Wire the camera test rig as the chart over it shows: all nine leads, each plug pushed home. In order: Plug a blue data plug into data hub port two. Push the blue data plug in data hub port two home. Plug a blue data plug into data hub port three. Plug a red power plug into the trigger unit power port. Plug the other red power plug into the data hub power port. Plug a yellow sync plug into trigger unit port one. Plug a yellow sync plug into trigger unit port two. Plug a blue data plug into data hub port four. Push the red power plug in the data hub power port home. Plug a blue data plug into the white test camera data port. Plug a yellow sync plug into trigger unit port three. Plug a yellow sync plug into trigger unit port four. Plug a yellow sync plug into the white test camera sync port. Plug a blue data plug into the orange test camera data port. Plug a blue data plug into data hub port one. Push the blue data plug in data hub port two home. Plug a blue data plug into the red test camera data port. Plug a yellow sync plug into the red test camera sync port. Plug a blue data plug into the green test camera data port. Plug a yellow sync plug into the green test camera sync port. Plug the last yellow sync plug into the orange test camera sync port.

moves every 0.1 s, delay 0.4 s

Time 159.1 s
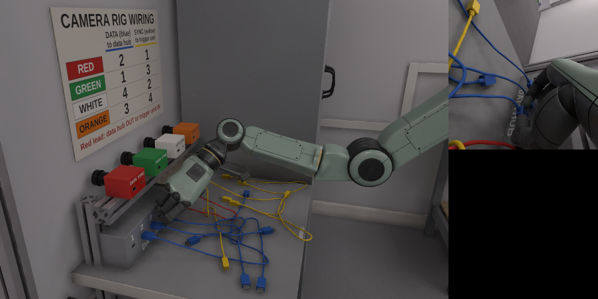C521 R465619435443582506471487405005t522537629i524568631m508554576r487552567e587585446

R497501503t500510496i502491495
Ri502490495
Rt500512495i502489494
R498501502
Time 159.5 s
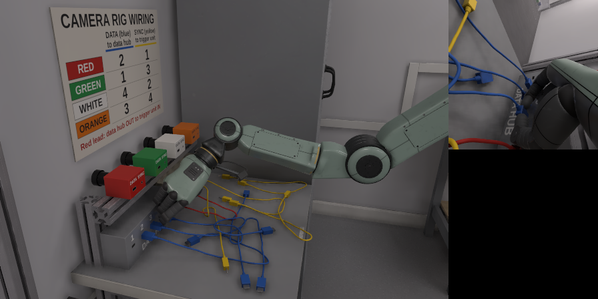C521 R464618435443582506471487405005t523537629i524568631m508554576r487552567e585583447

R499501502501497499500
R500500501502495498500i502488494
R499500501
R498500502501499499500
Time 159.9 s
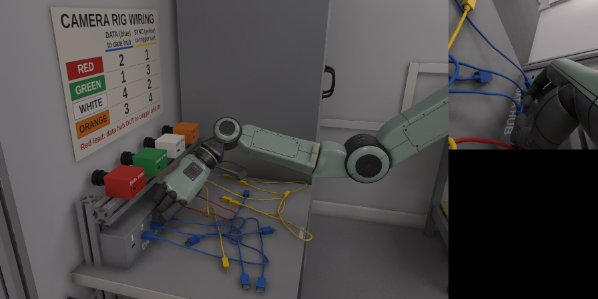C521 R464618435443582506471487405004t523537629i524568631m508554576r487552567e585583447

R497500502
R496501502501500499500
R496501502
hold
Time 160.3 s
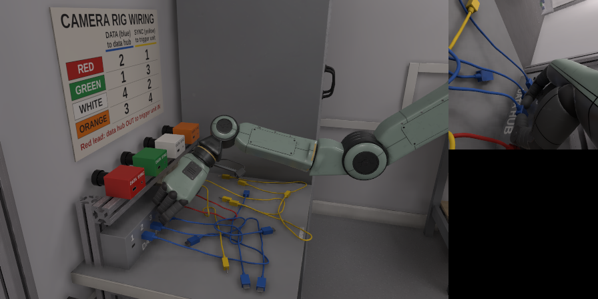C521 R464618435444583505475489404004t523537629i524568631m508554576r487552567e584581447

hold
R495501503500499502500t501519491i504483490m500500501r500500501
R493501503500499503500t502526486i505476484
R492501504499500502500t502527485
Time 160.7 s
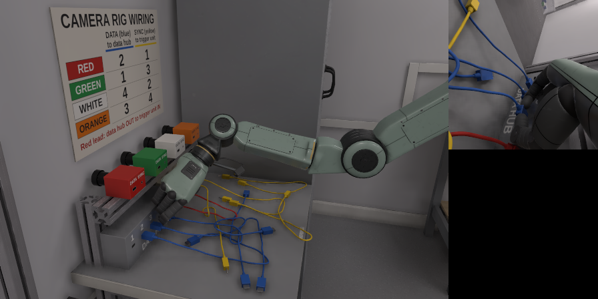C521 R464618435445583506475490404005t523537629i524568631m508554576r487552567e583580447

R490501505498500502500
R488501506497500502500t502527485m500500499r500500499
R487501506497500502500
hold
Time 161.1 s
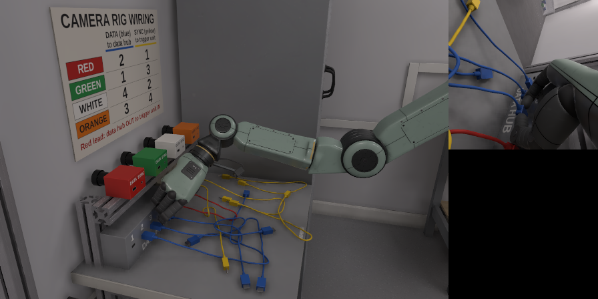C521 R463618435443582506476490403004t523537629i524568631m508554576r487552568e583580447

R491501505499500501500
hold
hold
hold
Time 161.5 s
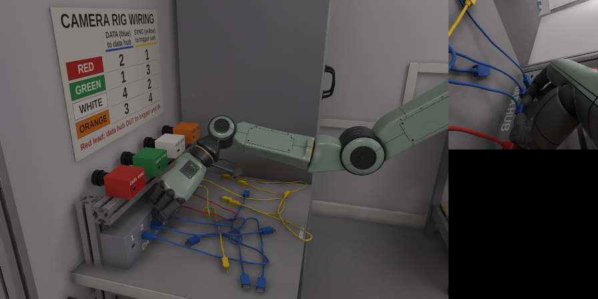C521 R462618436442581503476486404004t524537629i525568631m508554576r487552568e582579448

R495502503t500514494i502487493
R499502501t499500500i500499500
R500502500t500499500i499500500
R501502500t500499500i499501500
Rt501498500i500501500
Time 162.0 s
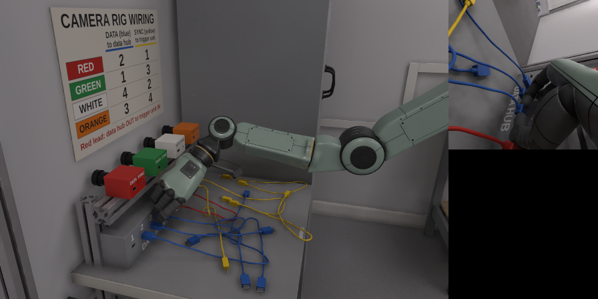C521 R462618436442581502476486404004t524537629i525568631m508554576r487552567e582579448

R501500501
R502497502t501494500i500505499m500500501r500500501
R504493502t500492501i499510499m500499506r500498506
R510487501t499492500i498509499m500498509r500497508
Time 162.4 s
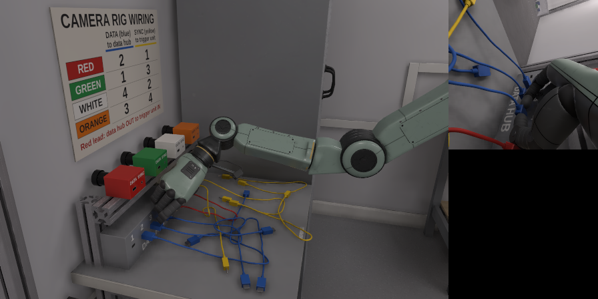C521 R462618436441581503476485404006t524537629i525569631m508554576r487552567e583580448

R515485501499501500500t497494500i498505500m500498509r500497508
R518486502495506500500t498500499i499500500m500500507r500499506
R521488503491512499500t499504500m500501505r500500504
R520489506487518499500t500505500r500500503
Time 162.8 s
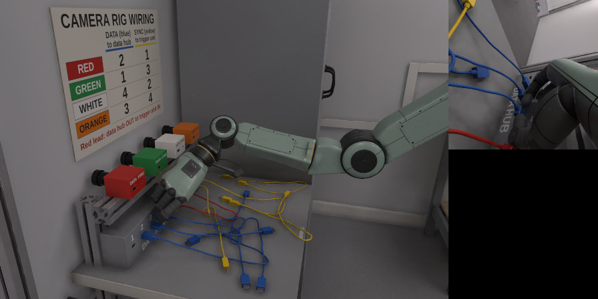C521 R462617435441581502476485404010t525534629i525574631m508554577r487551569e583581448

R517489510484523499500t500505500
R516492512482526498500
R515494513482527498500
R514497513482528499500
